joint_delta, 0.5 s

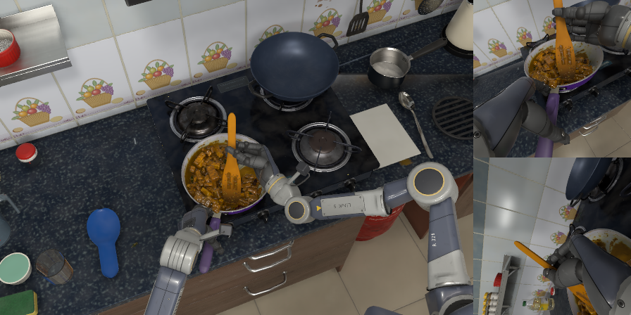R joints 17 96 -120 81 -17 -48 -118, 691 23 306, 58 78 24, 81 -50 -31, 0, tips 18 37 124, 22 52 126, 4 49 125, -11 47 120, -27 51 109. L joints 49 66 -69 100 61 -71 43, 543 132 188, -4 -37 -93, -100 10 0, 90, tips 16 6 125, 21 -98 126, 6 -100 125, -10 -41 64, -21 -39 58. Torso joints 601. Base. Camera 42 237 1351, 50 -17 -85, -36 -93 -2

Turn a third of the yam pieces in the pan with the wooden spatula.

R515492512395503634537501t501530486i497480491m501494497r500500500l500500500 L501499500500502502495497t499498501i502499500m500501500r500500498l501499498 B500500500
